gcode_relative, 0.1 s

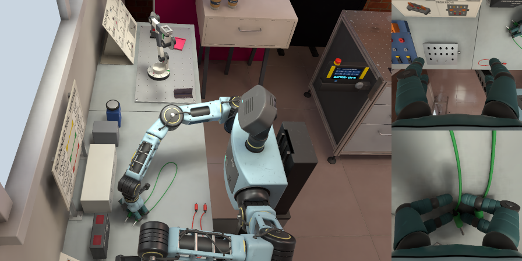R 485 42 -7, -5 -4 -100, -71 70 0, 12, tips 19 -14 109, 19 14 109, -19 14 108, -19 -15 108. L 397 428 386, 0 0 -100, 0 -100 0, 112, tips 19 66 131, 19 -66 131, -19 -66 131, -19 66 131. Base. Camera 390 742 1358, -11 -64 -76, -99 6 9

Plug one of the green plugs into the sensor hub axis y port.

T1 G91 G1 X0.0 Y0.0 Z0.0 A0.0 B0.0 C0.0 S2.5
T1 M100 (thumb) 0.0 1.3 0.0
T1 M100 (index) 0.0 -1.1 0.0
T1 M100 (middle) 0.0 2.7 -0.3
T1 M100 (ring) 0.0 -2.9 -0.3
